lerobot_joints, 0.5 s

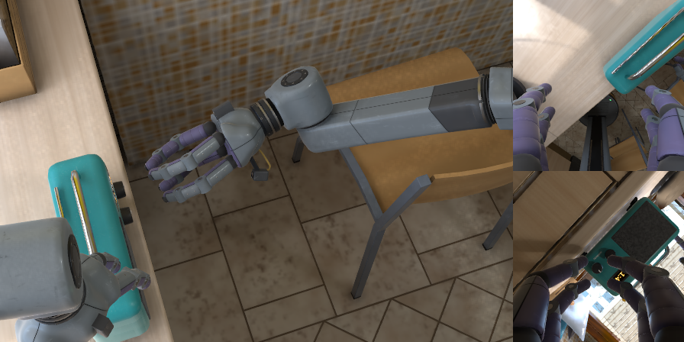R joints 62 76 -97 92 14 41 8, 696 -287 958, 54 82 -20, -50 50 71, 30, tips 22 -26 175, 22 24 175, -22 24 175, -22 -24 175. L joints 91 23 -73 76 -93 107 -37, 620 -3 1126, 0 0 -100, 0 -100 0, 151, tips 22 88 176, 22 -88 176, -22 -88 176, -22 88 176. Torso joints 642. Camera 388 82 1961, 16 -40 -90, -89 -44 4
{"right_j1.pos": 62.4, "right_j2.pos": 76.4, "right_j3.pos": -96.8, "right_j4.pos": 91.7, "right_j5.pos": 14.2, "right_j6.pos": 41.3, "right_j7.pos": 8.1, "right_grip.pos": 20, "right_thumb_x.pos": 22.1, "right_thumb_y.pos": -25.8, "right_thumb_z.pos": 175.3, "right_index_x.pos": 22.1, "right_index_y.pos": 23.7, "right_index_z.pos": 174.9, "right_middle_x.pos": -22.1, "right_middle_y.pos": 23.7, "right_middle_z.pos": 174.9, "right_ring_x.pos": -22.1, "right_ring_y.pos": -23.7, "right_ring_z.pos": 174.9, "left_j1.pos": 91.1, "left_j2.pos": 22.9, "left_j3.pos": -73.0, "left_j4.pos": 76.5, "left_j5.pos": -93.3, "left_j6.pos": 107.1, "left_j7.pos": -36.8, "left_grip.pos": 100, "left_thumb_x.pos": 22.1, "left_thumb_y.pos": 87.6, "left_thumb_z.pos": 175.9, "left_index_x.pos": 22.1, "left_index_y.pos": -87.7, "left_index_z.pos": 175.8, "left_middle_x.pos": -22.1, "left_middle_y.pos": -87.7, "left_middle_z.pos": 175.8, "left_ring_x.pos": -22.1, "left_ring_y.pos": 87.7, "left_ring_z.pos": 175.8, "t1.pos": 642.3}

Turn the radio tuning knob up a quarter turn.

{"right_j1.pos": 74.2, "right_j2.pos": 68.9, "right_j3.pos": -105.9, "right_j4.pos": 80.6, "right_j5.pos": -1.9, "right_j6.pos": 49.4, "right_j7.pos": 25.0, "right_grip.pos": 25, "right_thumb_x.pos": 22.1, "right_thumb_y.pos": -28.3, "right_thumb_z.pos": 176.5, "right_index_x.pos": 22.1, "right_index_y.pos": 28.3, "right_index_z.pos": 176.3, "right_middle_x.pos": -22.1, "right_middle_y.pos": 28.3, "right_middle_z.pos": 176.3, "right_ring_x.pos": -22.1, "right_ring_y.pos": -28.3, "right_ring_z.pos": 176.3, "left_j1.pos": 91.2, "left_j2.pos": 22.9, "left_j3.pos": -72.9, "left_j4.pos": 76.4, "left_j5.pos": -93.2, "left_j6.pos": 107.3, "left_j7.pos": -36.8, "left_grip.pos": 100, "left_thumb_x.pos": 22.1, "left_thumb_y.pos": 87.6, "left_thumb_z.pos": 175.9, "left_index_x.pos": 22.1, "left_index_y.pos": -87.7, "left_index_z.pos": 175.8, "left_middle_x.pos": -22.1, "left_middle_y.pos": -87.7, "left_middle_z.pos": 175.8, "left_ring_x.pos": -22.1, "left_ring_y.pos": 87.7, "left_ring_z.pos": 175.8, "t1.pos": 640.7}
